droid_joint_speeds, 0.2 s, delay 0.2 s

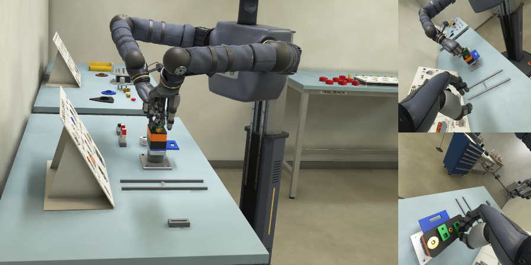R joints 99 31 -110 106 113 -41 -33, 441 3 1008, 0 0 -100, -9 100 0, 7, tips 14 36 124, 24 60 126, 6 56 125, -9 40 61, -21 39 55. L joints 100 42 -106 56 138 -92 -98, 581 290 1088, 0 0 -100, 34 94 0, 26, tips 14 -26 124, 24 -67 125, 6 -67 125, -10 -40 66, -22 -39 60. Torso joints 752. Base. Camera 1465 1550 1490, -60 -76 -27, -79 60 8

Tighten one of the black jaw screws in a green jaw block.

[0.14, -0.04, -0.16, 0.37, -1.72, 0.01, 2.52, 1.00, 0.000, 0.000, 0.000, 0.000, 0.000, 0.000, 0.000, 0.000, 0.000, 0.005, 0.004, -0.007, -0.001, 0.005, -0.005, -0.02, 0.00, 0.00, 0.01, -0.01, 0.03, -0.01, 0.73, 0.000, 0.000, 0.000, 0.000, 0.000, 0.000, 0.000, 0.000, 0.000, 0.000, 0.000, 0.000, 0.000, 0.000, 0.000, 0.014, 0.000, 0.000, 0.00]
